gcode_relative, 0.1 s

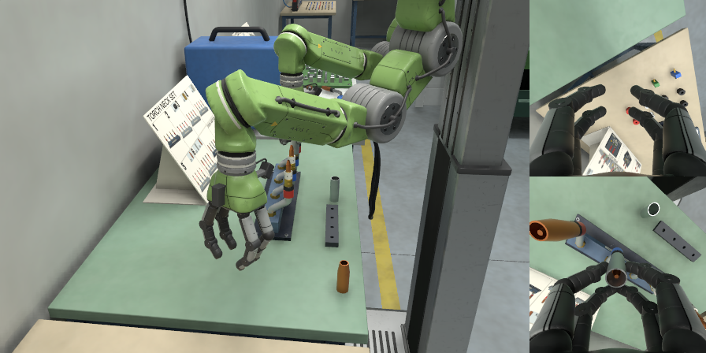R 327 -59 182, 3 1 -100, -57 82 -1, 19, tips 19 -18 146, 18 17 146, -18 3 146, -18 -7 146. L 370 485 201, 4 7 -100, -86 50 0, 34, tips 18 25 147, 18 -25 146, -18 -25 146, -18 25 146. Base. Camera 230 1089 652, 13 -88 -45, -99 -13 -3

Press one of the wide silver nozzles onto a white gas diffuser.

T1 G91 G1 X0.1 Y0.7 Z-1.1 A0.0 B0.0 C0.0 S4.3
